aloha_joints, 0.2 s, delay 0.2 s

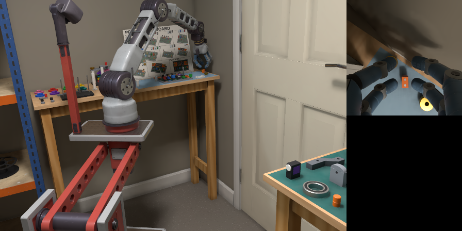R joints 27 39 74 4 43 80, 999 -333 902, 37 -13 -92, -34 -94 0, 20, tips 18 -18 147, 18 18 147, -18 18 147, -18 -18 147. Torso joints 263. Base. Camera -1072 -509 1272, 93 18 -32, 17 -98 -6
[0.472, 0.685, 1.297, 0.075, 0.756, 1.403, 0.16, 0.018, -0.018, 0.147, 0.018, 0.018, 0.147, -0.018, 0.018, 0.147, -0.018, -0.018, 0.147, 0.263, 0.000, 0.000, 0.000]

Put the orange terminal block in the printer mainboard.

[0.476, 0.691, 1.327, 0.085, 0.720, 1.383, 0.16, 0.018, -0.018, 0.146, 0.018, 0.018, 0.147, -0.018, 0.018, 0.147, -0.018, -0.018, 0.147, 0.262, 0.000, 0.000, 0.000]
